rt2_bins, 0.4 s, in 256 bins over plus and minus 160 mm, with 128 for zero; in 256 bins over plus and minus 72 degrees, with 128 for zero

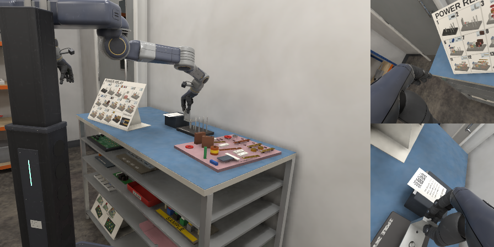R 590 -425 116, -1 -6 -100, 66 75 -5, 3, tips 16 36 124, 24 54 126, 6 54 125, -10 43 56, -22 42 51. L 463 269 266, 0 0 -100, -99 -10 0, 96, tips 15 12 123, 21 -106 124, 4 -106 125, -13 -107 122, -28 -104 102. Base. Camera -900 -672 428, 95 16 -25, 18 -98 4

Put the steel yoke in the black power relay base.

0 128 128 119 128 128 128 255 128 128 128 128 128 128 128 128 128 128 128 128 128 128 128 128 128 128 128 128 128 0 128 128 128 128 128 128 128 128 128 128 128 128 128 128 128 128 128 128
